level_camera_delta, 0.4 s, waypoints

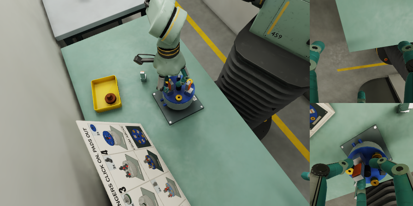R 19 529 327, 4 100 -7, 56 4 82, 36, tips 0 -26 147, 22 12 146, -22 13 146. L 386 472 -29, 0 100 0, -73 0 69, 142, tips 0 82 147, 71 -41 147, -71 -41 147. Base. Camera 689, -6 90 43, 100 6 0

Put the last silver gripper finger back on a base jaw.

R483455519501500500503t500498500i501501500m499501500 L500500500 B500500500
